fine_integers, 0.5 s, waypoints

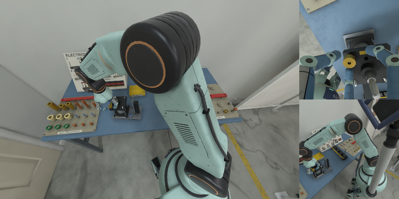R 428 269 1010, 0 0 -100, 36 -93 0, 48, tips 0 -26 147, 38 22 149, -23 13 147. Base. Head -24 54. Camera 39 181 1520, 53 -24 -81, -41 -91 0
42796,26932,100966,-30847,-5813,58,4819,0,-2601,14688,3801,2173,14929,-2287,1336,14686,0,0,0,-4193,9486

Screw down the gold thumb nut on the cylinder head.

42727,26844,100925,-30999,4789,49,3533,0,-2618,14686,2276,1309,14716,-2269,1317,14692,-32,-1,1,-4192,9485
